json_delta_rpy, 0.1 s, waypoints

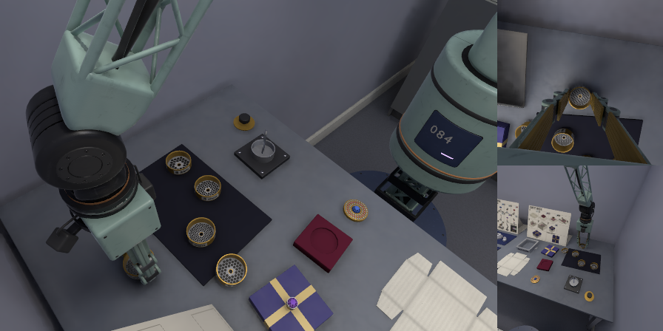R 872 -245 811, 0 0 -100, 0 -100 0, 57. Camera 920 43 1422, -46 -41 -79, -73 68 7

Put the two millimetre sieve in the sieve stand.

{"arm": {"position": {"x": 0.0, "y": 0.0, "z": 20.0}, "rotation": {"roll": 0.3, "pitch": -0.2, "yaw": -0.2}, "grip": 0.29}}
